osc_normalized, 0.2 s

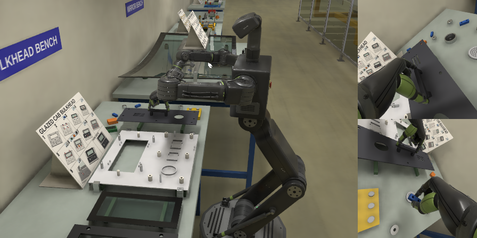R 488 -191 137, 0 0 -100, 52 85 0, 3, tips 16 34 124, 16 59 126, 6 45 62, -10 43 56, -22 42 51. L 489 55 131, 0 0 -100, -99 -14 0, 63, tips 15 7 124, 15 -97 126, 6 -45 63, -10 -43 56, -22 -42 51. Base. Camera -73 1574 846, 25 -86 -43, -96 -28 -1

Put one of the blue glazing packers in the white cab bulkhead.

[0.000, 0.000, 0.000, 0.000, 0.000, 0.000, 1.00, 0.000, 0.000, 0.000, 0.000, 0.000, 0.000, 0.000, 0.000, 0.000, 0.000, 0.000, 0.000, 0.000, 0.000, 0.000, -0.008, -0.159, -0.123, -0.003, -0.008, 0.000, 0.00, 0.000, 0.000, 0.000, 0.000, 0.000, 0.000, 0.000, 0.000, 0.000, 0.000, 0.000, 0.000, 0.000, 0.000, 0.000, 0.000, 0.000, 0.000]
